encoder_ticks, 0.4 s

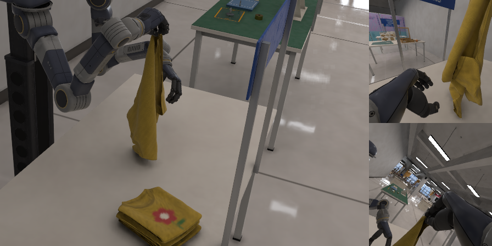R joints 24 59 -10 87 101 -93 -35, 481 -95 506, 11 74 -67, 9 66 75, 0, tips 13 38 125, 21 49 125, 4 49 126, -12 47 122, -28 49 109. L joints 20 5 -16 109 47 -73 -2, 460 62 186, 0 -66 -76, -96 21 -18, 44, tips 15 -18 124, 20 -76 125, 4 -77 125, -12 -77 122, -27 -79 109. Torso joints 655. Base. Camera 1116 -1482 1051, -29 82 -50, 91 39 11
2318,2719,1934,3043,3194,992,1645,0,13,38,125,21,49,125,4,49,126,-12,47,122,-28,49,109,2274,2110,1864,3284,2582,1219,2028,44,15,-18,124,20,-76,125,4,-77,125,-12,-77,122,-27,-79,109,655,0,0,2048

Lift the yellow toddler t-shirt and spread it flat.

2358,2666,1910,3197,3074,1087,1758,0,19,73,108,19,30,116,5,38,120,-12,46,122,-28,50,109,2276,2084,1869,3277,2597,1239,2041,44,15,-17,125,21,-76,126,4,-76,126,-12,-78,122,-27,-79,109,655,0,0,2048
